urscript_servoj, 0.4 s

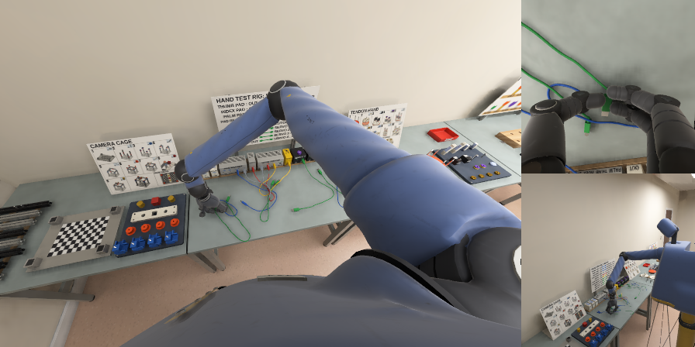R joints 82 0 -120 98 -67 -16 122, 589 133 19, 8 -8 -99, 40 91 -4, 3, tips 0 -16 159, 15 7 158, -15 14 162. Torso joints 871. Base. Head -12 52. Camera 132 -17 879, 60 -13 -79, -21 -98 0
servoj([1.4386, 0.0017, -2.0930, 1.7019, -1.1648, -0.2752, 2.1214])
rq_move(249)
set_thumb([0.000, -0.016, 0.159])
set_index([0.015, 0.007, 0.158])
set_middle([-0.015, 0.014, 0.162])
set_torso([0.871])
set_base([0.000, 0.000, 0.0000])
set_head([-0.2085, 0.9072])

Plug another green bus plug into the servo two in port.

servoj([1.5051, 0.0228, -2.0423, 1.7776, -1.2125, -0.2255, 2.1748])
rq_move(255)
set_thumb([0.000, -0.009, 0.155])
set_index([0.015, 0.007, 0.157])
set_middle([-0.015, 0.004, 0.157])
set_torso([0.872])
set_base([0.000, 0.000, 0.0001])
